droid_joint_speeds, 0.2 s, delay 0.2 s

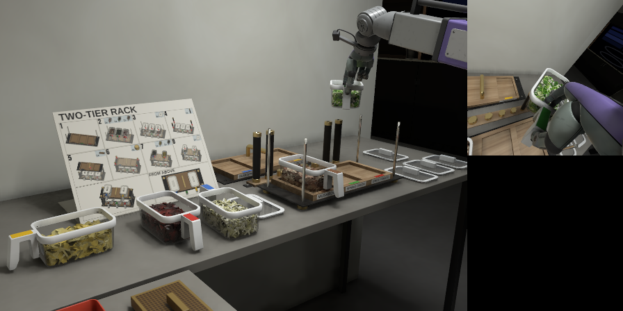R joints -17 100 124 -19 -66 47, 742 176 1101, 7 16 -99, 91 -41 0, 50, tips 15 15 122, 23 79 123, 6 80 123, -8 29 64, -17 31 57. Torso joints 692. Base. Camera -539 804 1274, 94 -20 -27, -21 -98 0

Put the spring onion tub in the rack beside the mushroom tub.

[0.05, -0.05, -0.164, 0.40, 0.21, -0.67, 0.63, 0.000, 0.000, 0.000, 0.000, 0.000, 0.000, 0.000, 0.000, 0.000, 0.000, 0.000, 0.000, 0.000, 0.000, 0.000, 0.000, 0.000, 0.000, 0.00]
